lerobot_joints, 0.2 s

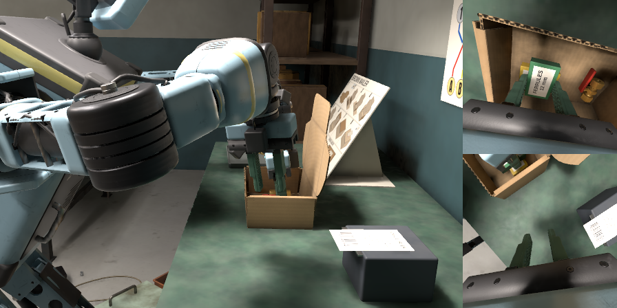R joints 131 47 -85 113 -85 89 -3, 496 -189 997, 18 10 -98, 93 -35 13, 30. L joints 124 9 -95 85 86 -84 75, 542 -13 896, 16 0 -99, 2 100 0, 44. Torso joints 367. Base. Camera 422 -941 1253, 1 97 -26, 100 0 1
{"right_j1.pos": 130.6, "right_j2.pos": 47.5, "right_j3.pos": -84.9, "right_j4.pos": 113.1, "right_j5.pos": -85.1, "right_j6.pos": 89.5, "right_j7.pos": -3.3, "right_grip.pos": 28, "left_j1.pos": 124.3, "left_j2.pos": 9.4, "left_j3.pos": -95.2, "left_j4.pos": 85.4, "left_j5.pos": 85.7, "left_j6.pos": -83.6, "left_j7.pos": 75.0, "left_grip.pos": 40, "t1.pos": 367.4, "forward.pos": 0.0, "left.pos": 0.0, "turn_left.pos": 0.0}

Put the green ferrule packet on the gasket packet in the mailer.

{"right_j1.pos": 130.6, "right_j2.pos": 47.5, "right_j3.pos": -84.9, "right_j4.pos": 113.1, "right_j5.pos": -85.1, "right_j6.pos": 89.5, "right_j7.pos": -3.3, "right_grip.pos": 28, "left_j1.pos": 124.3, "left_j2.pos": 9.4, "left_j3.pos": -95.2, "left_j4.pos": 85.4, "left_j5.pos": 85.7, "left_j6.pos": -83.7, "left_j7.pos": 75.0, "left_grip.pos": 54, "t1.pos": 367.4, "forward.pos": 0.1, "left.pos": 0.0, "turn_left.pos": 0.0}
